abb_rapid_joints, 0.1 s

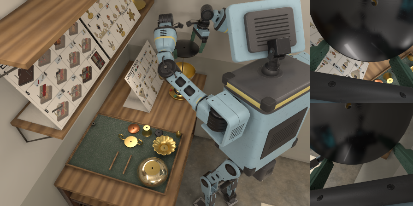R joints 97 13 -64 67 83 -103 -24, 545 -61 377, 4 18 -98, 97 -22 0, 110. L joints 97 8 -59 48 78 -108 -64, 581 95 375, -5 -18 -98, -97 22 0, 110. Torso joints 517. Base. Camera -424 819 1274, 58 -35 -74, -52 -85 -1
T_ROB_R: MoveAbsJ [96.7,13.2,-64.1,66.9,83.4,-103.5,-24.5], vmax, fine, tool0;
T_ROB_R: g_MoveTo 110.0;
T_ROB_L: MoveAbsJ [97.4,8.4,-58.7,48.0,78.5,-108.2,-64.1], vmax, fine, tool0;
T_ROB_L: g_MoveTo 110.0;
Set_torso [516.7];
Set_base [0.0,0.0,0.0];

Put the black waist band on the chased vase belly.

T_ROB_R: MoveAbsJ [96.4,13.0,-63.8,67.3,83.3,-102.2,-23.6], vmax, fine, tool0;
T_ROB_R: g_MoveTo 109.6;
T_ROB_L: MoveAbsJ [97.1,7.9,-58.3,48.3,79.2,-107.8,-63.7], vmax, fine, tool0;
T_ROB_L: g_MoveTo 109.4;
Set_base [0.0,-0.2,0.0];
